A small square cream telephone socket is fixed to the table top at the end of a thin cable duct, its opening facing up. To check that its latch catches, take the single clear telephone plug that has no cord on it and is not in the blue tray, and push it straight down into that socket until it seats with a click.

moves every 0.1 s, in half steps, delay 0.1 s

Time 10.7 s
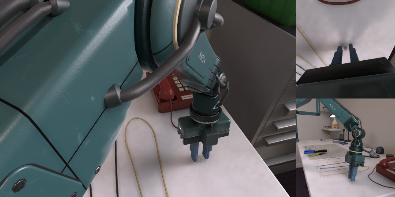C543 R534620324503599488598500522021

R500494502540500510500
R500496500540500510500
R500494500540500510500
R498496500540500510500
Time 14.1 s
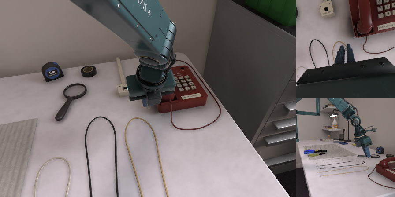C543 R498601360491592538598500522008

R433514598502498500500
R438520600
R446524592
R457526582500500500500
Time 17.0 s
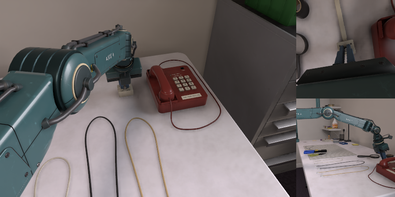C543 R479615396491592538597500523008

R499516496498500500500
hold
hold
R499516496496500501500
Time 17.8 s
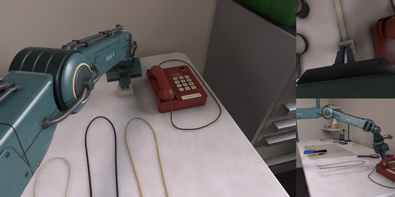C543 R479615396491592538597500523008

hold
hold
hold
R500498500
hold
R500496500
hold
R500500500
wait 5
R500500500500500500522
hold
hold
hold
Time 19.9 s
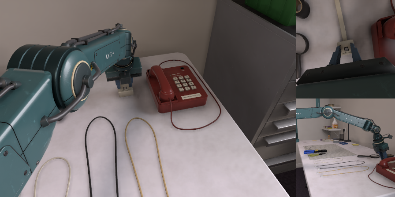C543 R479613395491592538597500523030

R497424470
R496430462
R495444460
R497466470
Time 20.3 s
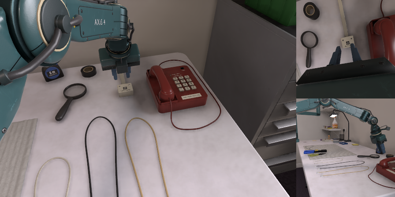C543 R478599390491592538597500523030

R499484484
hold
hold
hold
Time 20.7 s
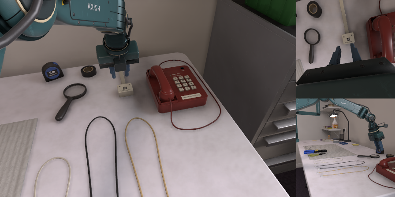C543 R478596387491592538597500523030

hold
hold
hold
hold
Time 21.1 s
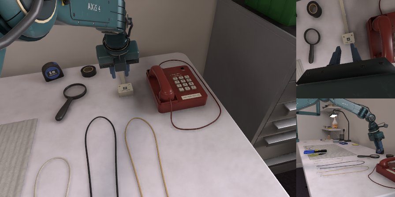C543 R478596387491592538597500523030

hold
hold
hold
hold
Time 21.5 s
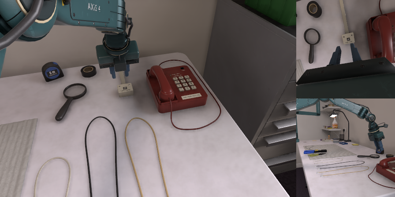C543 R478596387491592538597500523030

done
